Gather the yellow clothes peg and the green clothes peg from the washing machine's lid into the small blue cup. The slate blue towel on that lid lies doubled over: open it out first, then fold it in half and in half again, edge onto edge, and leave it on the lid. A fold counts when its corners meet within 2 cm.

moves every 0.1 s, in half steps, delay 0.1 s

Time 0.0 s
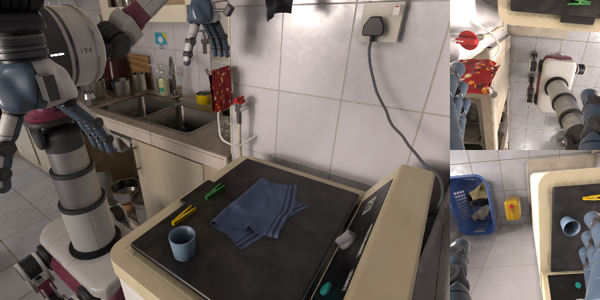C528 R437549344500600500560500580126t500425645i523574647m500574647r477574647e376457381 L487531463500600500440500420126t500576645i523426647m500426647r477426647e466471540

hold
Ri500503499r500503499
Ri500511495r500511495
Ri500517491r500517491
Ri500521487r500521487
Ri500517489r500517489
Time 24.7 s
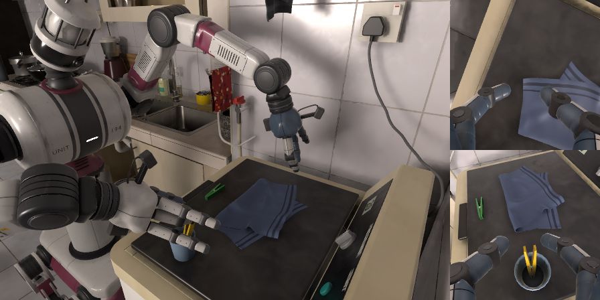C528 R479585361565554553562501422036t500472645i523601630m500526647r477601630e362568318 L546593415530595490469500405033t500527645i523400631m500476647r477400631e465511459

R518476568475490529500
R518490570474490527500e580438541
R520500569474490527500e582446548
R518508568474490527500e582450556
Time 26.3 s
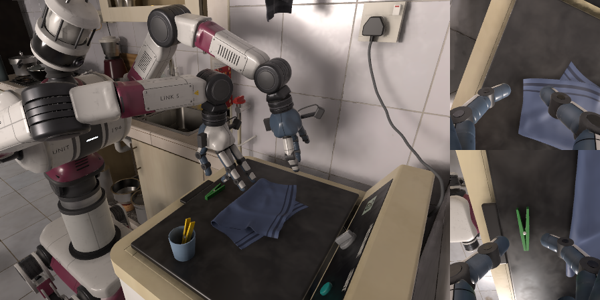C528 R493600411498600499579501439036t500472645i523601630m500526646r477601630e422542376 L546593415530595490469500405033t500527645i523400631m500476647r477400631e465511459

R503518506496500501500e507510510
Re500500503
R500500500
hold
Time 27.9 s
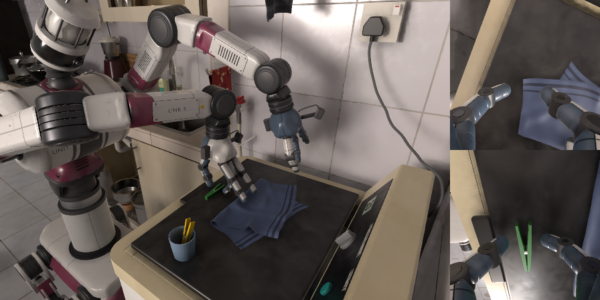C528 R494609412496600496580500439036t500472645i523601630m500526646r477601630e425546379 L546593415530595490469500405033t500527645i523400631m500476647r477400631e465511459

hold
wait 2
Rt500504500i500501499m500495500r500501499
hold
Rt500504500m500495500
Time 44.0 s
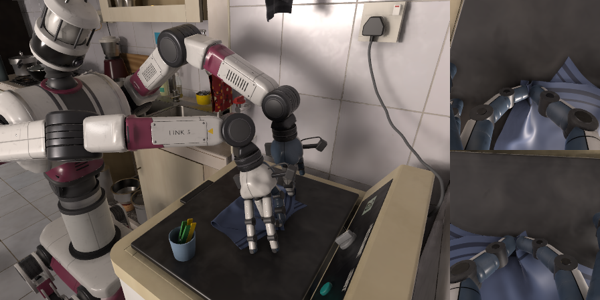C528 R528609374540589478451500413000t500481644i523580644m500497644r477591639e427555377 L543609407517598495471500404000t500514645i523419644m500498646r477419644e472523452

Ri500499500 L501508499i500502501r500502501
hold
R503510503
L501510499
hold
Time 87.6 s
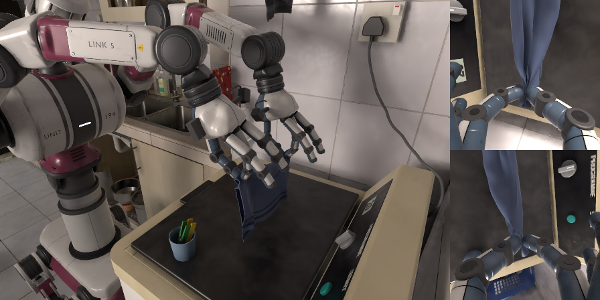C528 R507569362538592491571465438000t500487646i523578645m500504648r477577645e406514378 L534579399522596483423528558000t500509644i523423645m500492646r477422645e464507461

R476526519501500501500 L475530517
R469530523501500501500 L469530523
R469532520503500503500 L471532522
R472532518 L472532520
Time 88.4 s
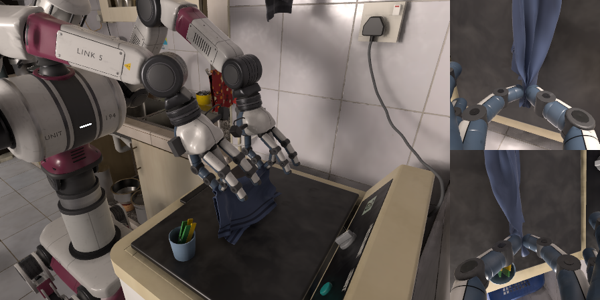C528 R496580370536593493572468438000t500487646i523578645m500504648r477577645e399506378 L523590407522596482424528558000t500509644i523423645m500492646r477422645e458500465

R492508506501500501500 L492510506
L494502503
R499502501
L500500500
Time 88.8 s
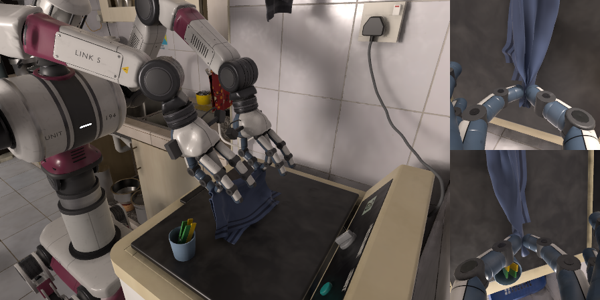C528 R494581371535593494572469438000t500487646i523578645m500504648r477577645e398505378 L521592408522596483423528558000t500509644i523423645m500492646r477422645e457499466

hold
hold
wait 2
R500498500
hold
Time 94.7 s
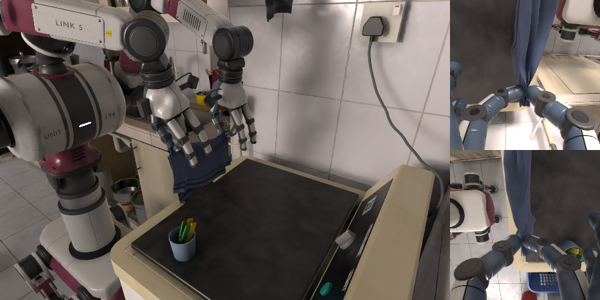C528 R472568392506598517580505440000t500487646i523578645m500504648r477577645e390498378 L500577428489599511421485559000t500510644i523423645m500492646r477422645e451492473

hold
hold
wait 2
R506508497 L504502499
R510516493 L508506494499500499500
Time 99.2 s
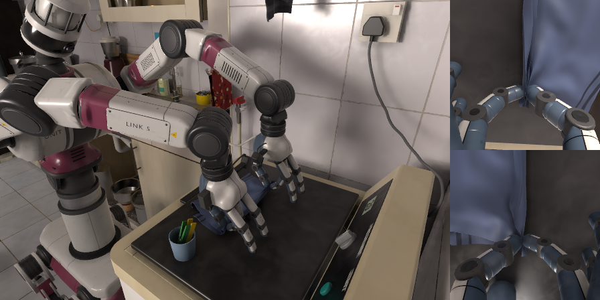C528 R500605370510599513580500440000t500487646i523577645m500504648r477577645e416535373 L528605407500600500420500560000t500510644i523423645m500492646r477422645e472519457

R478470517501500501500 L479476516503500503500
R471464522 L473472519504500504500
R467458526501500501500 L469466523504500504500
R462452528501500501500 L465460525504500507500
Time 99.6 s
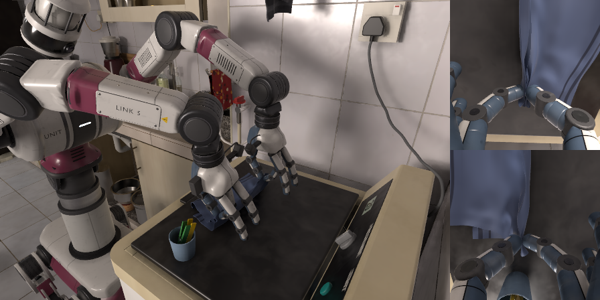C528 R494598374510599514580501440000t500487646i523577645m500504648r477577645e411524373 L523599411498600502420497560000t500510644i523423645m500492646r477422645e469512459

R460448531503500503500t500520490m500471482e463448498 L462458528504500507500
R458448532t500519491m500473484e462448499 L462462528504500507500
R460450531t500522489m500469480r500501500e462450502 L462464525506500506500
R460448531501498504500t500525487m500465476 L462460525506500506500
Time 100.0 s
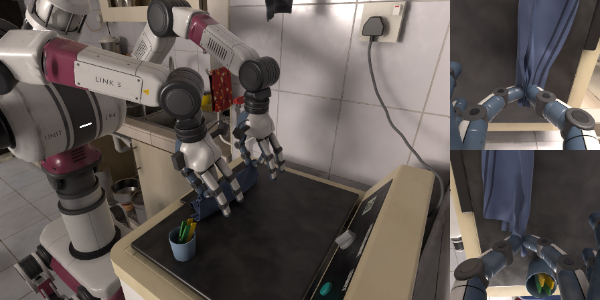C528 R487588380509598515580502440000t500487646i523577645m500504648r477577645e405515373 L516592416494600505420492560000t500510644i523423645m500492646r477422645e465506463

R457452533t500520490i500499500m500472483r500499500 L461464526506500506500
R460454531r500499500 L465468525506500506500
R458452532501500501500t500523488m500467478 L464468523506500506500
R457450533m500468480 L464468523504500504500
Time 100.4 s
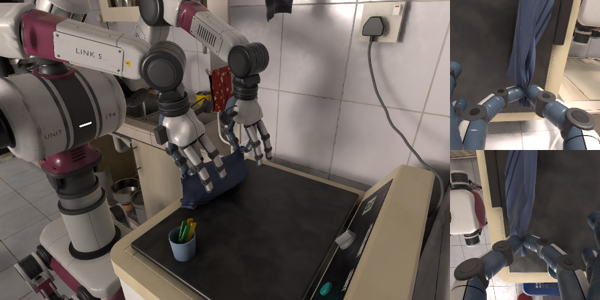C528 R478578387507599515580503440000t500487646i523576645m500504648r477577645e397506375 L508585422491599508421487560000t500510644i523423645m500492646r477422645e459499466

R458454532501500501500t500519491m500473484 L466472520504500504500
R462458528 L471476519504500504500
R469462523503500503500i500501500 L475480515
R475468520 L479482510
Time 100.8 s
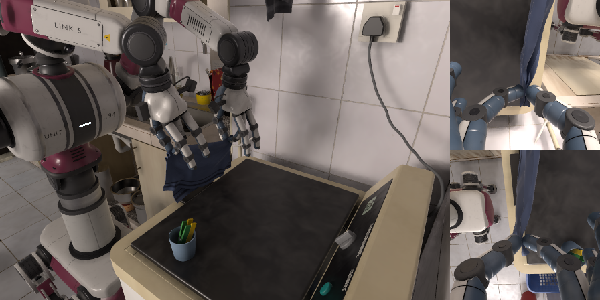C528 R470569393507598516580504440000t500487646i523576645m500504648r477577645e388497378 L501579426488599511421484559000t500510644i523423645m500492646r477422645e454494470

R482476513 L486488506501500501500
R489486509r500501500 L493492504
R494492503
L499498501
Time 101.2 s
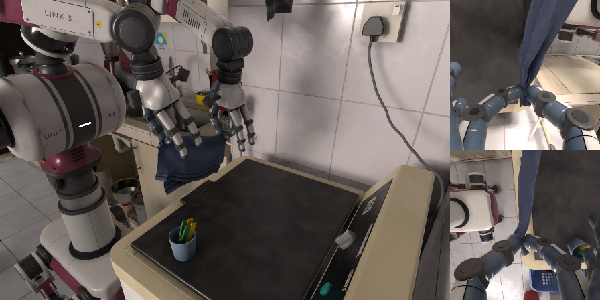C528 R466564396507598517580505440000t500487646i523577645m500504648r477578645e385494379 L499576427488599512421483559000t500510644i523423645m500492646r477422645e451492472

hold
hold
hold
hold
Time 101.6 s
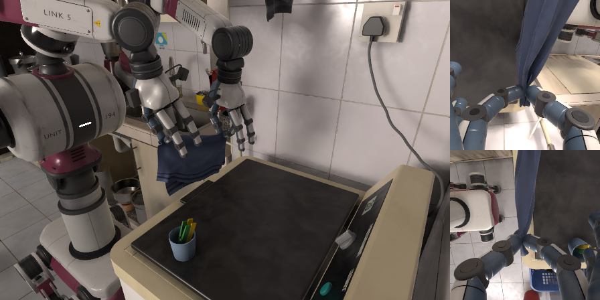C528 R466564396506598517580505440000t500487646i523577645m500504648r477578645e384494379 L498576428488599512421483559000t500510644i523423645m500492646r477422645e451492472

hold
hold
hold
hold
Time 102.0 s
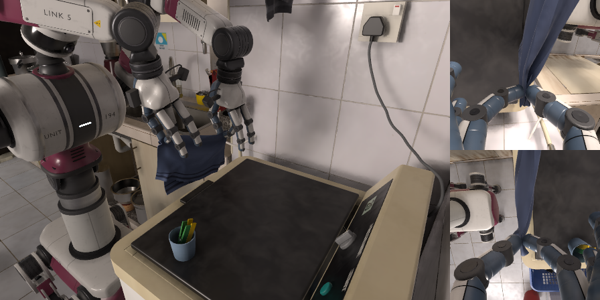C528 R466564396506598517580505440000t500487646i523577645m500504648r477578645e384494379 L498576428488599512421483559000t500510644i523423645m500492646r477422645e451492472

hold
hold
hold
hold
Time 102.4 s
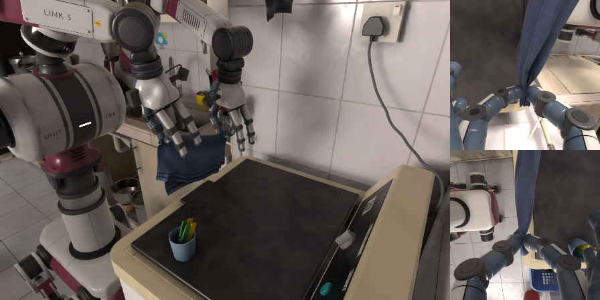C528 R466564396506598517580505440000t500487646i523577645m500504648r477578645e384494379 L498576428488599512421483559000t500510644i523423645m500492646r477422645e451492472

hold
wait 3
R499510501 L500504500
R499522501 L501508501
R500534500 L504512501
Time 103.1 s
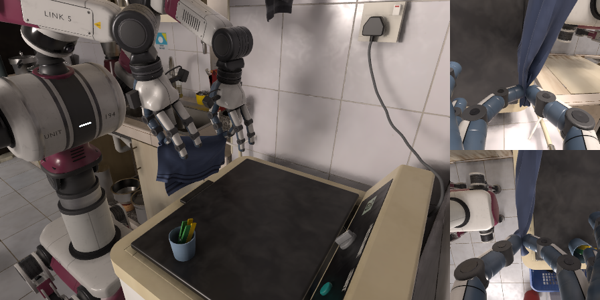C528 R466565396506598517580505440000t500487646i523577645m500504648r477578645e384494379 L498577428488599512421483559000t500510644i523423645m500492646r477422645e451492472

R503540497 L507516498
R514540488499500499500 L514518494497500497500
R528538477 L521518490
R540530469499500499500 L527516484496500496500
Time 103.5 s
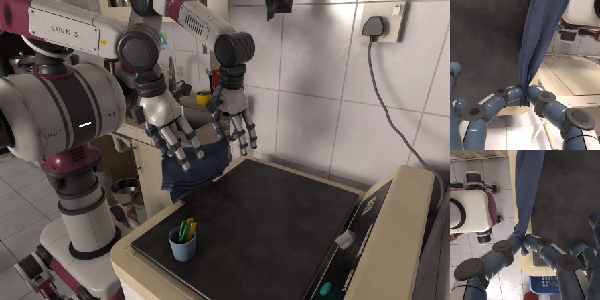C528 R469574394507598516580505440000t500487646i523577645m500504648r477578645e388497377 L501580427489599511421484560000t500510644i523423645m500492646r477422645e453494470

R546522467e536534485 L529516481497500494500
R545520465497500497500 L531516480497500494500
R542526468 L531520480496500496500
R540534469t500520490m500471482 L532526478494500494500
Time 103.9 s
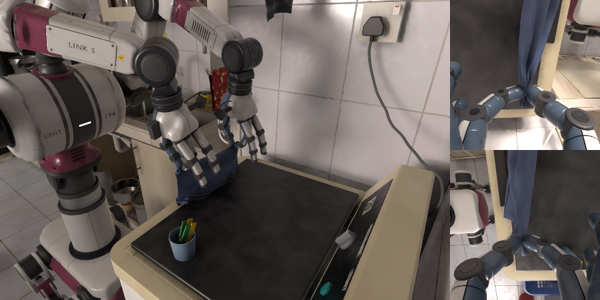C528 R477578387507599515580503440000t500487646i523577645m500505648r477578645e394503375 L507583423492599509421488560000t500510644i523423645m500492646r477422645e456497468

R539540471500502497500t500519491m500472484r500499500 L533528477494500494500
R536542471499502496500m500473484 L533530477496500496500
R533542474 L532530478496500496500
R533542477r500501500 L532534478496500496500
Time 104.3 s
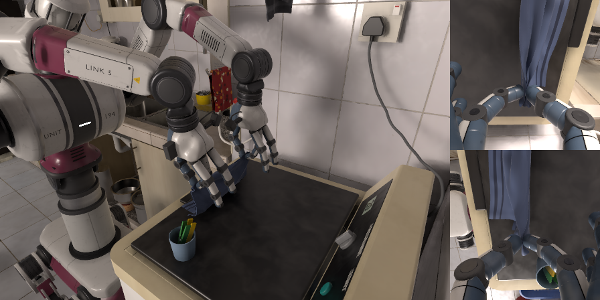C528 R486588380509598515580502440000t500487646i523577645m500505648r477577645e403513373 L514590417495600505420493560000t500510644i523423645m500492646r477422645e462503464

R535544475499500499500 L532536478496500496500
R533546474 L531536477496500496500
R532544475497500497500t500520490m500471482 L531536477496500496500
R532542475t500519491m500472483r500499500 L533534477496500496500
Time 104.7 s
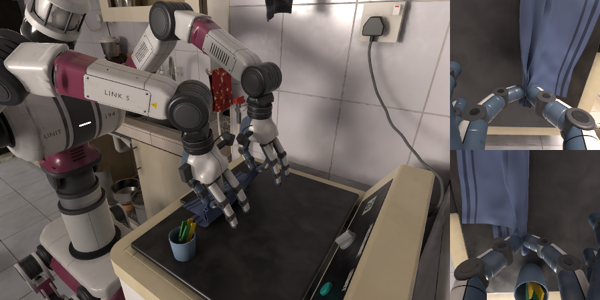C528 R492596376509599514580501440000t500487646i523577645m500505648r477578645e408520373 L520597413497600502420496560000t500510644i523423645m500492646r477422645e466508461

R532538475m500473484 L532532478497500494500
R529532478 L528528480
R525522483 L524522481497500497500
R518514487 L518516487
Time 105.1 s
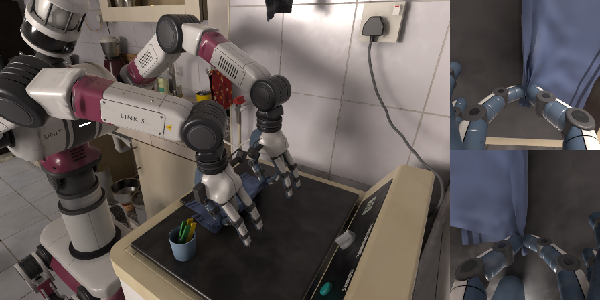C528 R499604370510599514580500440000t500487646i523577645m500505648r477577645e415533373 L527604408500600501420499560000t500510644i523423645m500492646r477422645e471518457

R513510493 L511510491
R507506496 L506506494
hold
L500500500
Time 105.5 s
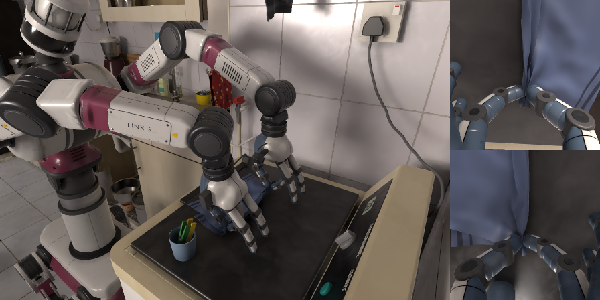C528 R501605369510599513580500440000t500487646i523577645m500505648r477577645e417537374 L529605406500600500420500560000t500510644i523423645m500492646r477422645e473520456

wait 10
Rt500518492m500474485r500501500
Rt500511494i500507497m500484490r500507497
Rt500497498i500514492m500504497r500514492
Rt500488499i500519488m500518498r500519488
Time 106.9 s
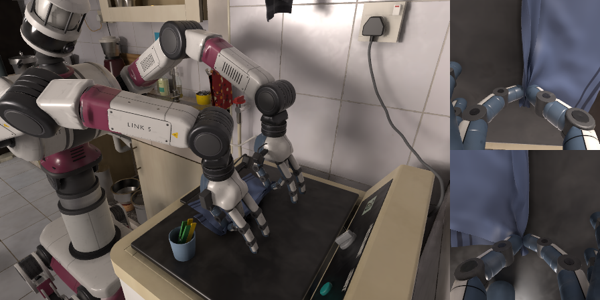C528 R501605369510599513580500440000t500488645i523581644m500505648r477581644e417536374 L529605406500600500420500560000t500510644i523423645m500492646r477422645e473520456

Rt500485500i500517489m500520499r500517489
Ri500512492r500511492
Rt500494500i500507494r500507494
Rm500502500
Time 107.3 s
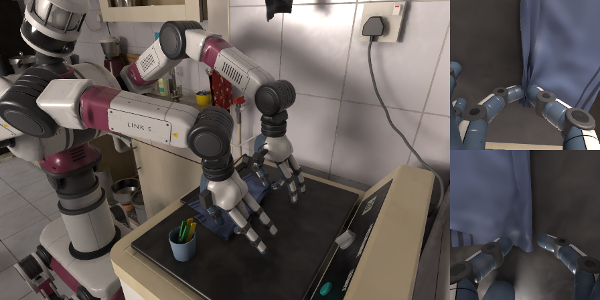C528 R501605369510599513580500440032t500474645i523601631m500524646r477599633e417536374 L529605406500600500420500560000t500510644i523423645m500492646r477422645e473520456

Ri500503497r500503498
hold
Ri500504496r500504496
Ri500504496r500502498
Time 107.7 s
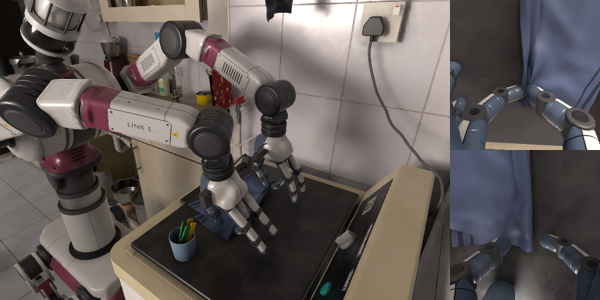C528 R501605369510599513580500440033t500474645i523600632m500525646r477601631e417536374 L529605406500600500420500560000t500510644i523423645m500492646r477422645e473520456

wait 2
R500498500
R500484500
R499466501
R496452507499492501500
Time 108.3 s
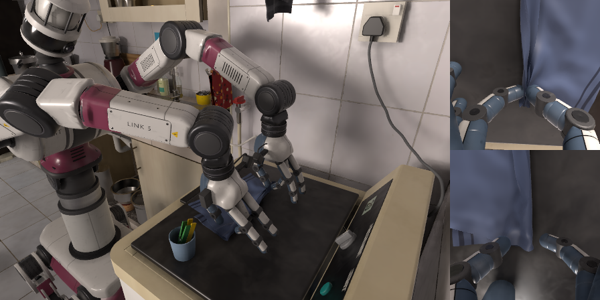C528 R501604369510599513580500440033t500474645i523600632m500525646r477602629e417536374 L529605406500600500420500560000t500510644i523423645m500492646r477422645e473520456

R489450514496482501500
R485460524493474504500
R482474527492468506500
R481486529492466506500
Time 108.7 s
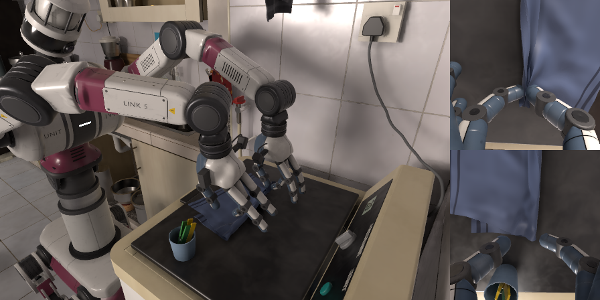C528 R498594373507599511588499452033t500474645i523600632m500525646r477602629e416530377 L529605406500600500420500560000t500510644i523423645m500492646r477422645e473520456

R481494529492466506500
R479500530492466503500
R478504532492466503500e487474507
R479502530490466502500e487474507
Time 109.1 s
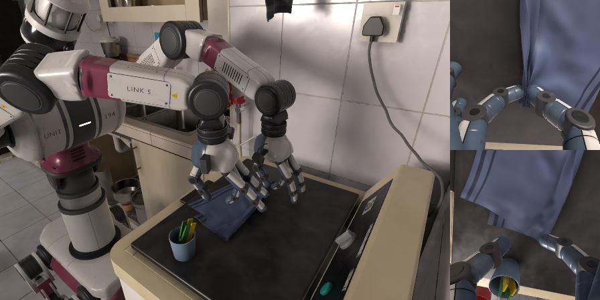C528 R494593379502600505597500475033t500474645i523600632m500525646r477602629e414524380 L529605406500600500420500560000t500510644i523423645m500492646r477422645e473520456

R481504529490466502500e490478507
R481504529490464502500
R479506530490464502500
R482506530490466499500
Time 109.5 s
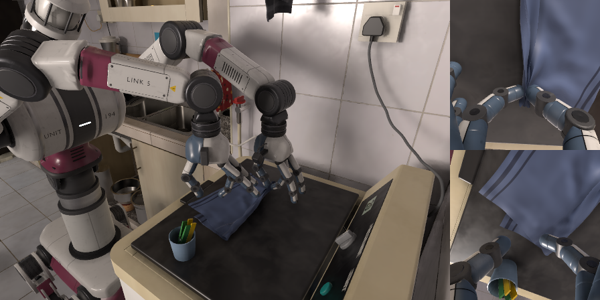C528 R490594384500600499600500497033t500474645i523600632m500525646r477602629e412521381 L529605407500600500420500560000t500510644i523423645m500492646r477422645e473520456

R482508530490466499500
R484512529490466499500
R484514529490466499500
R485514527491466497500
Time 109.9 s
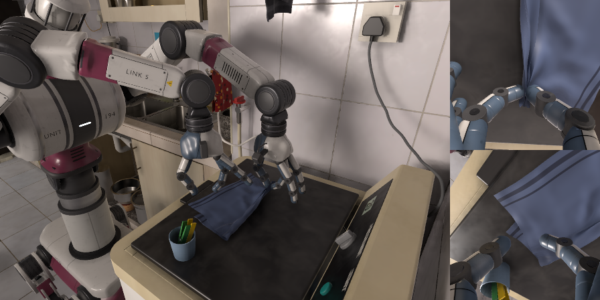C528 R486596391503600491597500526033t500474645i523600632m500525646r477602629e409515385 L529605406500600500420500560000t500510644i523423645m500492646r477422645e473520456

R485516527491466497500
R486518526491468497500
R489518526493470496500
R492516520493474496500
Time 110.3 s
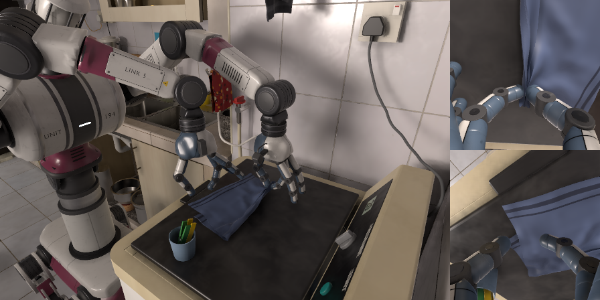C528 R484599396507599486589500546033t500474645i523600632m500525646r477602629e408512387 L529605406500600500420500560000t500510644i523423645m500492646r477422645e473520456

R493514516496478496500
R495512511497484497500
R497508509499490499500
R499504504
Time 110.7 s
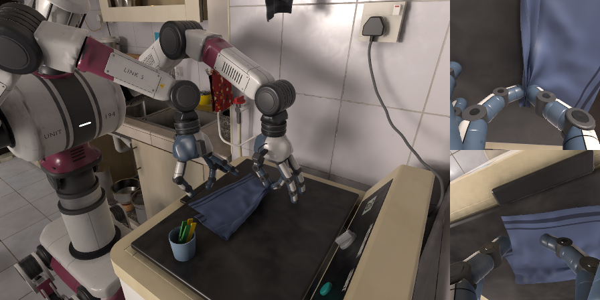C528 R482602400512598483580500560033t500474645i523600632m500525646r477602629e407510389 L529605406500600500420500560000t500510644i523423645m500492646r477422645e473520456

hold
R500500500500500500500
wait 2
R500504500
R500508500
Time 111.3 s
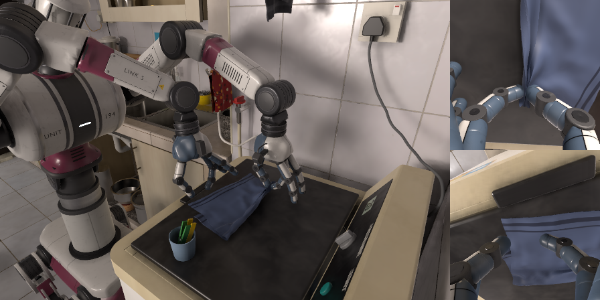C528 R482603400513598483579500561033t500474645i523600632m500525646r477602629e407510389 L529605406500600500420500560000t500510644i523423645m500492646r477422645e473520456

R501514501
R500518503
R500520503
R501520501
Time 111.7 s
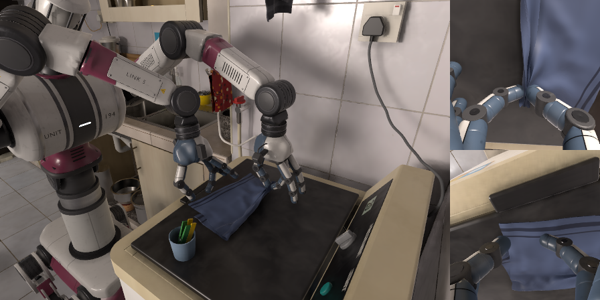C528 R482606401513598483579500561033t500474645i523600632m500525646r477602629e408511389 L529605406500600500420500560000t500510644i523423645m500492646r477422645e473520456

R501518501
R501514501500498500500
R500510503
hold
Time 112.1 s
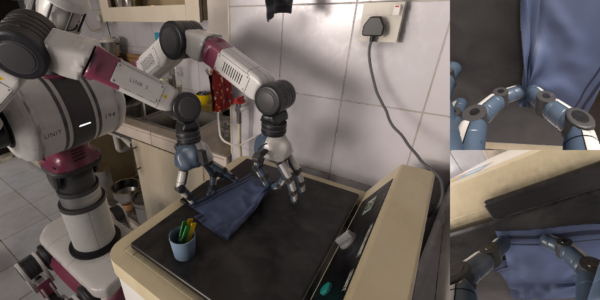C528 R483609401513598483578500562032t500474645i523600632m500524646r477602629e409513390 L529605406500600500420500560000t500510644i523423645m500492646r477422645e473520456

R500504500m500500501
R500504500
hold
Rm500501501
hold
Rt500504500i500503497m500496500e501504493
hold
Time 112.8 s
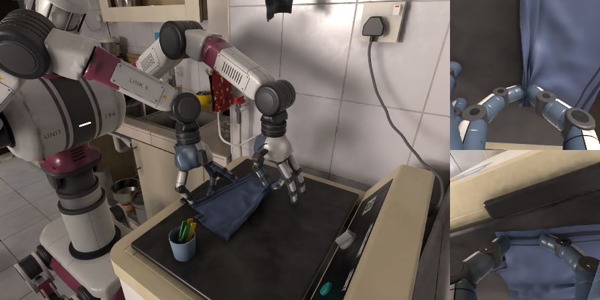C528 R483609401513598483578500562032t500474645i523600632m500524646r477602629e409513390 L529605407500600500420500560000t500510644i523423645m500492646r477422645e473520456

Rt500504500m500496500
Rt500504500m500496500
Rt500504500m500496500
Rt500504500m500496500
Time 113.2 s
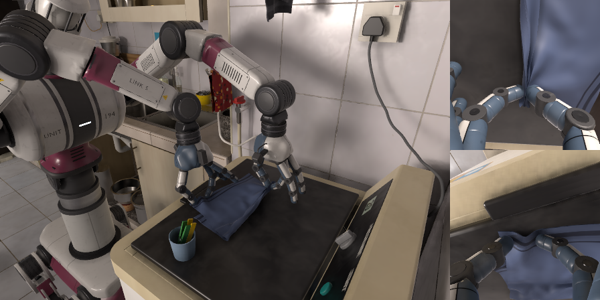C528 R483609401513598483578500562024t500478645i523599632m500519646r477602629e410513389 L529605407500600500420500560000t500510644i523423645m500492646r477422645e473520456

R500506500t500504500m500496500
Rt500504500m500496500
Rt500504500m500496500
R500504500t500504500m500496500
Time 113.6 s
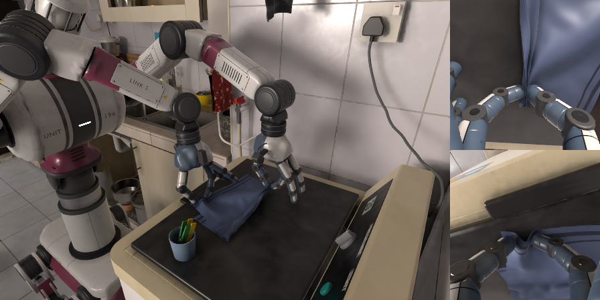C528 R483609401513598483578501562016t500481645i523599632m500514646r477602629e410513389 L529605407500600500420500560000t500510644i523423645m500492646r477422645e473520456

Rt500504500m500496500
Rt500504500m500496500
Rt500504500m500496500
Rt500504500m500496500
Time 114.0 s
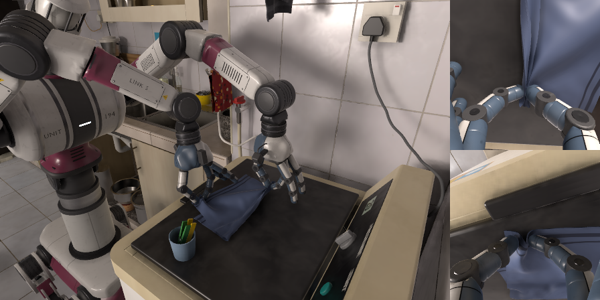C528 R483609401513598483578500562008t500484645i523599632m500510646r477602629e410513389 L529605407500600500420500560000t500510644i523423645m500492646r477422645e473520456

Rt500504500m500496500
Rt500504500m500496500
Rt500504500m500495500
Rt500505500m500495500
Rt500505500m500495500
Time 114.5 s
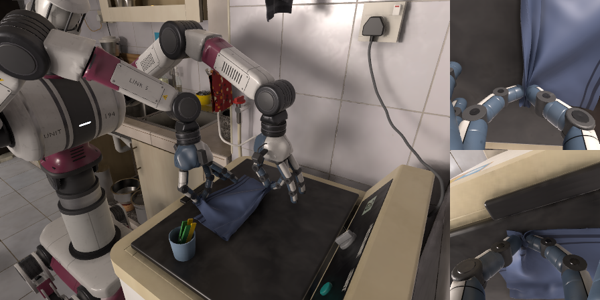C528 R483609401513598483578500562003t500487645i523599632m500507647r477602629e409513389 L529605407500600500420500560000t500510644i523423645m500492646r477422645e473520456

Rt500505500m500494500
Rt500507499m500499499
Rt500509496i500503497m500488494
R500506500t500521489i500501499m500470482r500495504
Rt500530481i500498502m500456467r500494505
Rt500533478i500495504m500453461r500494505
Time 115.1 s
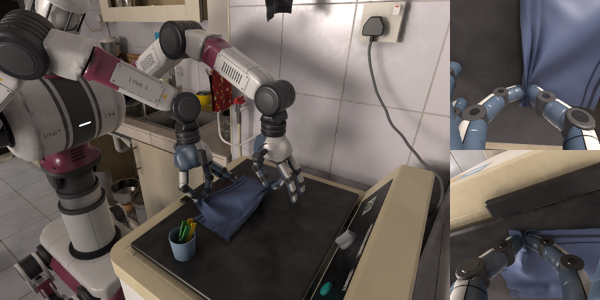C528 R483609401513598483578500562000t500489646i523598633m500506647r477601630e409513389 L529605406500600500420500560000t500510644i523423645m500492646r477422645e473520456

Ri500494504m500454462r500494505
Ri500494504r500494505
Ri500495504r500493505
Ri500493504r500493504
